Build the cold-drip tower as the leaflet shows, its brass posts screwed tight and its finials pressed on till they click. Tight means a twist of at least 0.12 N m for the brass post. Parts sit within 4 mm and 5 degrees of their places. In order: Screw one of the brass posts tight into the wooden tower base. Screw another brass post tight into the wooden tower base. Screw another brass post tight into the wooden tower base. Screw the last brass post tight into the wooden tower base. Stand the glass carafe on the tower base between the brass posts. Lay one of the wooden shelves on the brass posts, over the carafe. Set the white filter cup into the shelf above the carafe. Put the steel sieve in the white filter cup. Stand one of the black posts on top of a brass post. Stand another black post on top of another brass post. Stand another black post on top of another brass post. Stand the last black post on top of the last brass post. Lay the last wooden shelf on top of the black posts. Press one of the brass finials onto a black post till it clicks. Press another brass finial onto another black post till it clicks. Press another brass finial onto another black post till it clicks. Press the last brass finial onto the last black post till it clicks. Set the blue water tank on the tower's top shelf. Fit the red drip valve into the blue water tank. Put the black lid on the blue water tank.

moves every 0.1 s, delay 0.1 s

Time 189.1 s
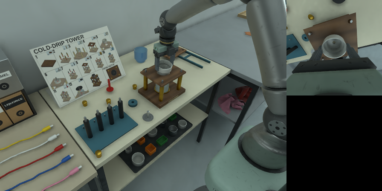C541 R529633451500600501585499552076e574528386

R500501499
hold
R500501499
hold
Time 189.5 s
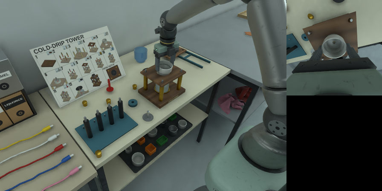C541 R529633450500600501585499552076e574528386

R499500500
R499501500
R500502500
R501503501
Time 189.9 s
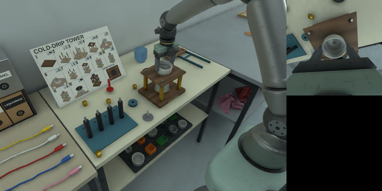C541 R529634450500600501585499552076e574528386

R501505501
R500505501
R500505500
R500505500
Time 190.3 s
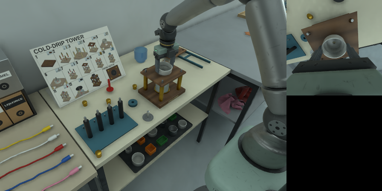C541 R529636450500600501585499552076e573529387

R501505500
R501505500
R501506500
hold
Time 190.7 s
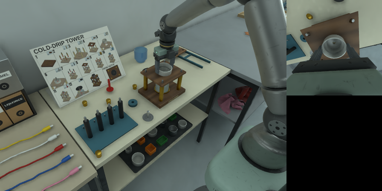C541 R529637450500600501586500552076e573529388

hold
R501500500
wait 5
R501500499500500500518
hold
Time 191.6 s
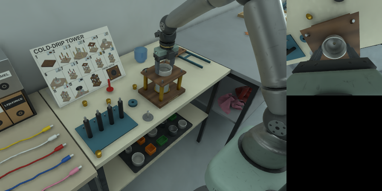C541 R529638450499600501586500552076e573529388

hold
R500500500
hold
hold
R500488499
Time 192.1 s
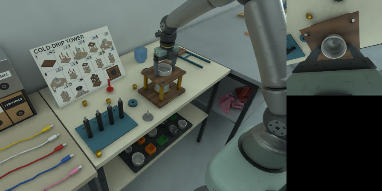C541 R530638450499600501586500552094e573529388

R499475497500499500500
R496470488500496500500
R491472478500493499500
R486480467500490499500
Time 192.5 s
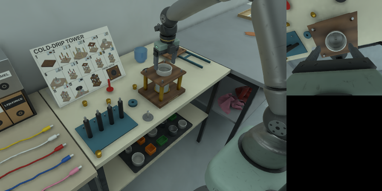C541 R528628447500600501583500555094e575526384

R481490460500487500460
R479501456499485500460
R479510455499485499460
R481518459500486499483
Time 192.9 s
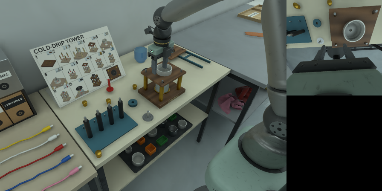C541 R520625429500600501570499571053e577521375

R483524464500487500500
R485530469499489500500
R487536472499491500500
R489541475499492500500
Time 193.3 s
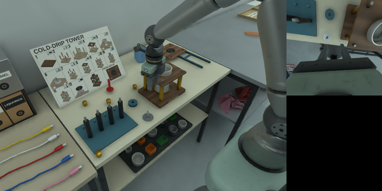C541 R513637413500600501556499583040e573522372

R492543479500493500500
R495539485500496500500
R496531491500498501500
R498520496
